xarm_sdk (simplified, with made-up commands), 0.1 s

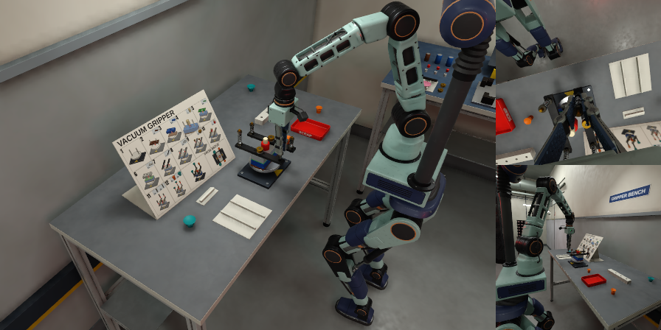R 373 296 1025, 0 0 -100, -1 100 0, 14. Base. Camera -103 1245 1857, 41 -63 -65, -84 -54 0
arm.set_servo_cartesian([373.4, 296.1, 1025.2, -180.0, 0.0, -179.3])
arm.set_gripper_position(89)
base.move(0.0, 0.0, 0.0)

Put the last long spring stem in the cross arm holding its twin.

arm.set_servo_cartesian([373.6, 296.8, 1023.2, -179.9, 0.0, -179.3])
arm.set_gripper_position(0)
base.move(0.1, 0.0, 0.0)
